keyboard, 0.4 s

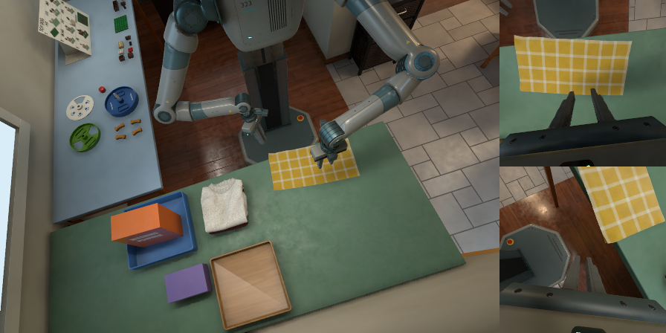R -132 1235 652, 22 95 -22, -39 -12 -91, 15. L 146 1117 457, 0 100 0, 95 0 32, 40. Base. Camera 1244, -15 91 38, 99 16 0

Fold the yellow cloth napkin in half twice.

R> a1 r1 s7 e13 l6 z3
